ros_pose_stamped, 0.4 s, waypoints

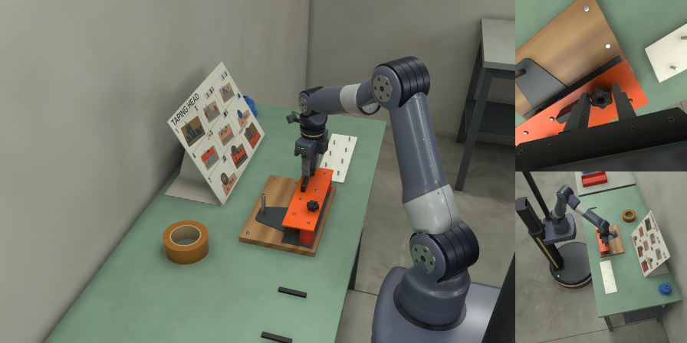R 426 -324 107, 1 1 -100, -26 -96 -1, 36. Base. Camera 177 914 997, 25 -77 -58, -95 -31 -1
pose: {position: {x: 0.4258, y: -0.3237, z: 0.1070}, orientation: {x: -0.991, y: 0.133, z: -0.004, w: 0.004}}
gripper: {position: 0.0358}
base: {forward: 0.0000, left: 0.0000, turn_left: 0.000}

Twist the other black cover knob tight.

pose: {position: {x: 0.4251, y: -0.3240, z: 0.1067}, orientation: {x: -0.953, y: -0.304, z: -0.005, w: 0.000}}
base: {forward: 0.0000, left: 0.0002, turn_left: 0.000}
